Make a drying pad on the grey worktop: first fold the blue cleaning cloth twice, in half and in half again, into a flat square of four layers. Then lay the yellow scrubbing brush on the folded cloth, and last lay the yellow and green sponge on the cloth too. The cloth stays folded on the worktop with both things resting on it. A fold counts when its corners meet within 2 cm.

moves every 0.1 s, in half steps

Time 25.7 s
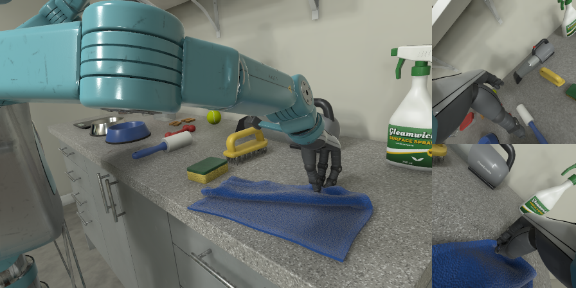C517 R550568387500600500583500555001t515536625i522552626m504552625e484500321 L459487461500600500423500436096t515512623i521394624m504394625e386458491

R495500497t501512497i499494498m500497499
R485474496500494500500t501515495i499492496m500496498
R475446494500488500500t501515495
R468426489500484500500
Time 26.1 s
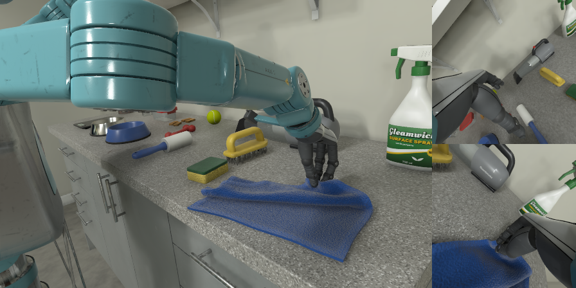C517 R547563386500600500581500559000t515539625i522553626m504552625e482498318 L459487461500600500423500436096t515512623i521394624m504394625e386458491

R464426482498480502500
R467434471498472502500
R471446460497464505500
R475458451497462505500
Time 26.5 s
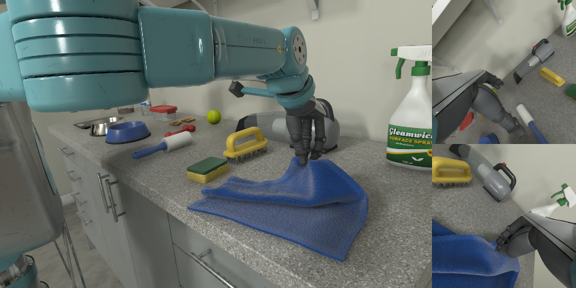C517 R540549381499600499568502573000t515539625i522553626m503552625e477496309 L459487461500600500423500436096t515512623i521394624m504394625e386458491

R478470445497462505500
R482484440494462503500
R483496438494462503500
R487510435494462503500
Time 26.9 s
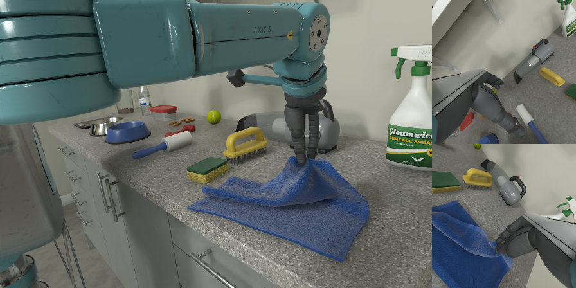C517 R536545368498600495546506589000t515539625i522554626m503551625e472496304 L459487461500600500423500436096t515512623i521394624m504394625e386458491

R489522435494464503500
R490528441494468503500
R492526453494476503500i498490497
R496516474496486501500
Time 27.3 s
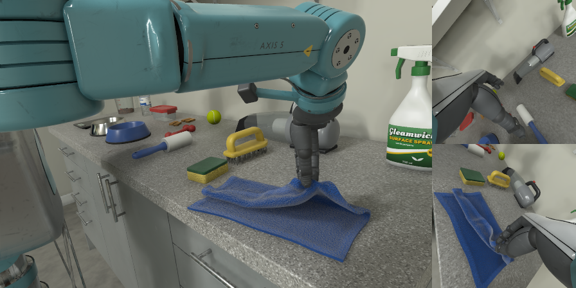C517 R534550356497600491524509597000t516539625i522554626m503551625e470497302 L459487461500600500423500436096t515512623i521394624m504394625e386458491

hold
hold
R500500500
hold
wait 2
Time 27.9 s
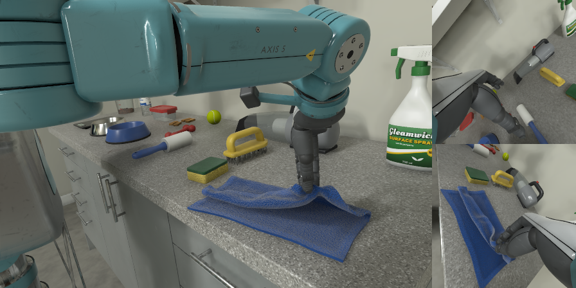C517 R534551355498599490522510597000t515539625i522553626m503551625e470497302 L459487461500600500423500436096t515512623i521394624m504394625e386458491

R500520488514496498500
R500538476528492495500
R502546467534492494500
R502546467535492494500
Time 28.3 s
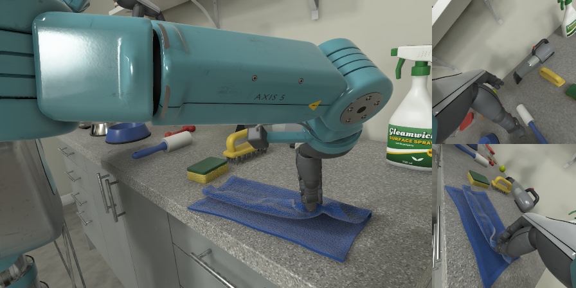C517 R534558351500600509517491598000t515539625i522553626m503551625e468498299 L459487461500600500423500436096t515512623i521394624m504394625e386458491

R503544471534494494500
R504538475527494493500
R502522486517496495500
hold
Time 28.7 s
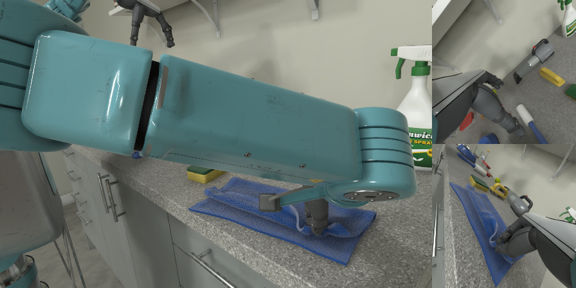C517 R535564347503597526514474596000t516539625i522554626m503551625e468499300 L459487461500600500423500436096t515512623i521394624m504394625e386458491

R500500500
hold
hold
hold
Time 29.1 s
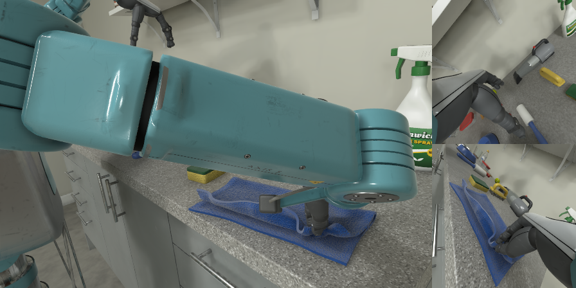C517 R535564347503597526514474596000t516539625i522554626m503551625e468499300 L459487461500600500423500436096t515512623i521394624m504394625e386458491

hold
hold
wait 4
R501500496t501513496i499491496
R501498492t500503498i499500498m501505500
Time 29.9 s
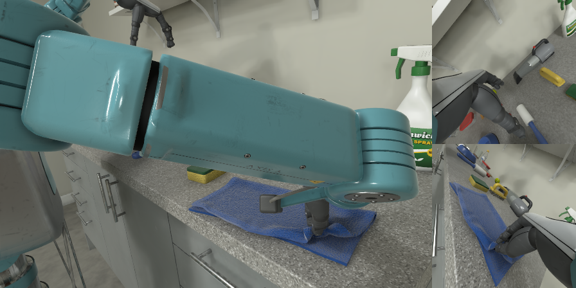C517 R535564346503597526513474596000t516539625i522554626m503552625e468499300 L459487461500600500423500436096t515512623i521394624m504394625e386458491

R500496488t500487500i500514500m501516500
R502492486t499477500i499518500m501520500
R502472487t500478500i500520499m500520500
R503454491500502500500i500512499
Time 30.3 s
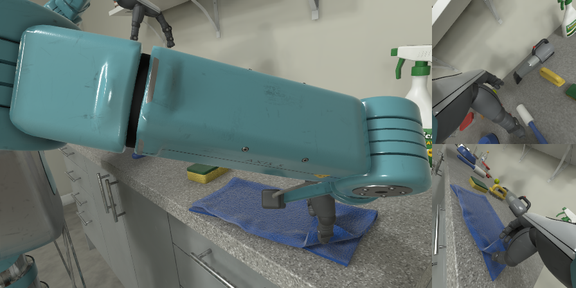C517 R535560344503597526514474596040t515519624i521574626m504574625e468499299 L459487461500600500423500436096t515512623i521394624m504394625e386458491

R506450499498514502500t500495500
R513460504497530507500e474498480
R514478508497548509500e465502472
R510490508496560511500e458498467
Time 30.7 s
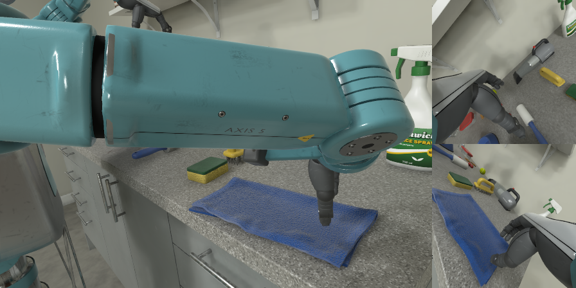C517 R537554345505597522539478589046t515516625i521577625m504577625e463498294 L459487461500600500423500436096t515512623i521394624m504394625e386459491

R507496507496566511500e460494470
R509498507496566511500
R512502508496564511500
R512502510495560509500
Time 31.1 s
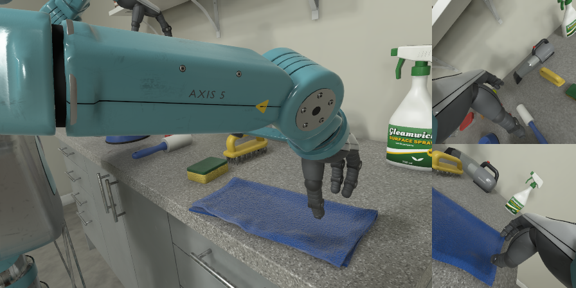C517 R539553346506599516577485563046t515516625i521577625m504577625e457496290 L459487461500600500423500436096t515512623i521394624m504394625e386458491

R510502510497558509500
R510502510497558509500
R514504510498560511500
R518504511496564511500
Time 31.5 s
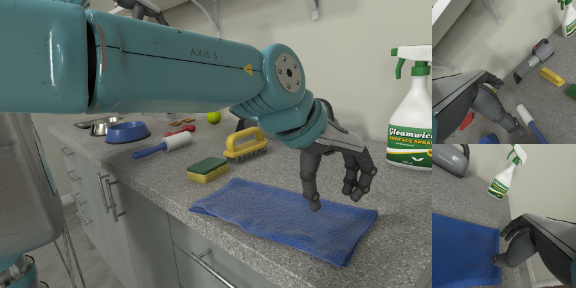C517 R542554348505599511596493526046t515516625i521577625m504577625e459494292 L459487461500600500423500436096t515512623i521394624m504394625e386458491

R518504509496568511500
R516502509495568509500
R516502509495568509500
R516504509494568511500
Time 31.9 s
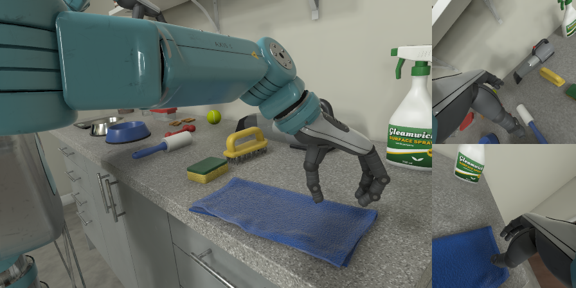C517 R545555350501600506597500477046t515516625i521577625m504577625e468497299 L459487461500600500423500436096t515512623i521394624m504394625e386458491

R516504509494568511500
R514504512496566511500
R512504508495554509500
R505502505497528505500
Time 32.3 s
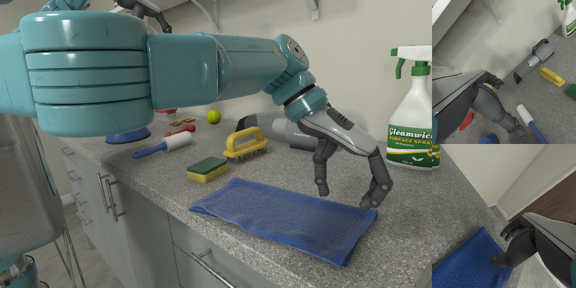C517 R547555352496600503579505439046t515516625i521577625m504577625e478501311 L459487461500600500423500436096t515512623i521394624m504394625e386458491

hold
R500500498500500500500
hold
R500504498
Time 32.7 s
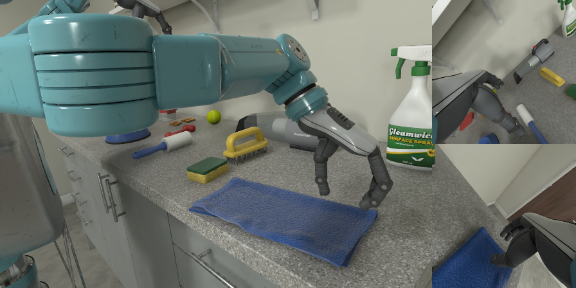C517 R547555352496600503579505439046t515516625i521577625m504577625e479501312 L459487461500600500423500436096t515512623i521394624m504394625e386458491

R498522488500504500500
R498542478500508500500
R498550478
R499548484500504500500
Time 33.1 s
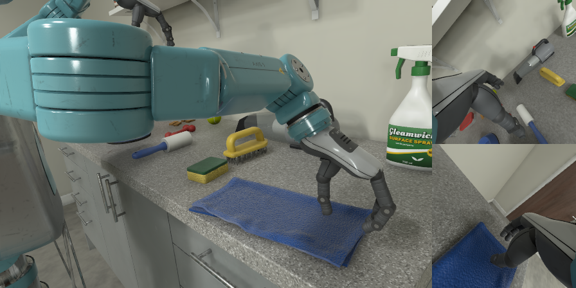C517 R547564348496600504576505436046t515516625i521577625m504577625e478502311 L459487461500600500423500436096t515512623i521394624m504394625e386458491

R498540490
R499530496
R500516500
hold
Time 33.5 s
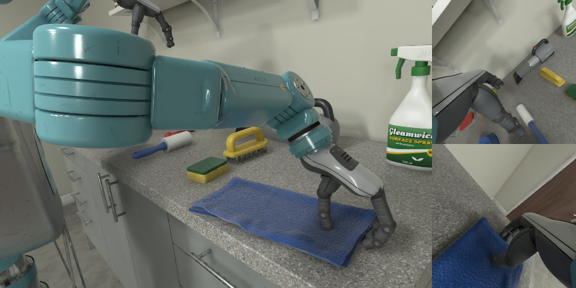C517 R547569347496600504576505435046t515516625i521577625m504577625e478504312 L459487461500600500423500436096t515512623i521394624m504394625e386458491

hold
R500504500
hold
Rt501507500i500495500m500495500
hold
Ri500495500m500495500
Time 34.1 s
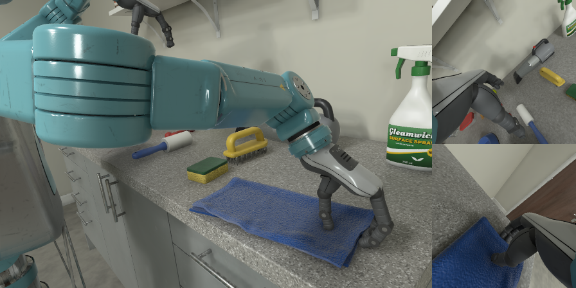C517 R547569347496600504576506435039t515519625i521573625m504573625e478504312 L459487461500600500423500436096t515512623i521394624m504394625e386458491

Rt500506500i500495500m500495500
Rt500506500i500495500m500495500
Ri500495500m500495500
Rt500506499i500495500m500495500
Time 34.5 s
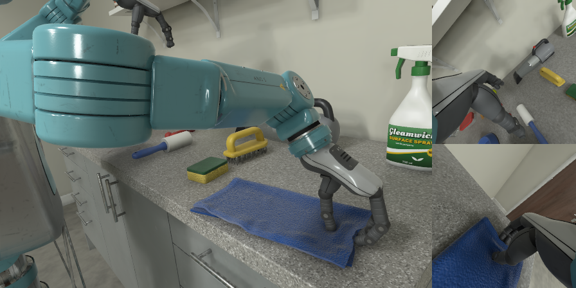C517 R547568348496600504576506435030t515522625i521567625m504567625e478504312 L459487461500600500423500436096t515512623i521394624m504394625e386458491

Rt500507499i500495500m500495500
Ri500495500m500495500
Ri500495500m500495500
Rt501505500i500495500m500495500
